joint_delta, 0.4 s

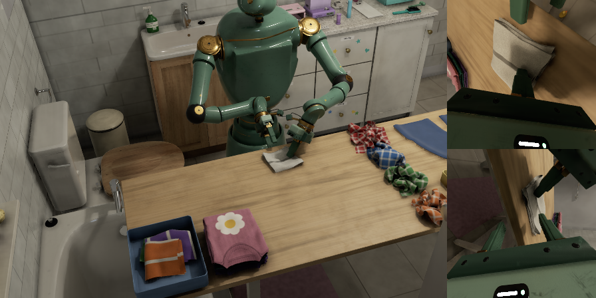R joints 66 29 -101 123 23 -117 47, 486 -76 7, 90 3 -44, 44 1 90, 70. L joints 68 17 -63 83 84 -73 -88, 589 -37 19, 24 -57 -78, -23 75 -62, 0. Torso joints 237. Base. Camera 1988 -617 1243, -77 16 -62, 26 96 -7

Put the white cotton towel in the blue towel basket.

L485521491555493494524502 B500500500
